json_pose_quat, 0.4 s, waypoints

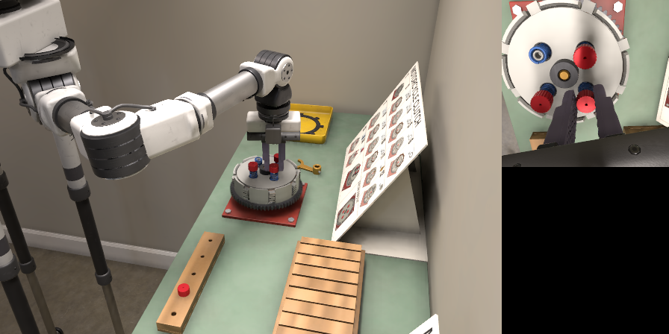R 696 88 117, 0 1 -100, 98 20 0, 20. Base. Camera 894 -814 685, -23 82 -53, 97 25 -3
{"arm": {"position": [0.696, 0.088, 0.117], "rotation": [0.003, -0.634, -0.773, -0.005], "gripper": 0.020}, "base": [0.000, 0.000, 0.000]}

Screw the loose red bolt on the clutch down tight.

{"arm": {"position": [0.694, 0.082, 0.117], "rotation": [0.000, -0.921, -0.390, 0.002], "gripper": 0.000}, "base": [0.000, 0.000, -0.001]}
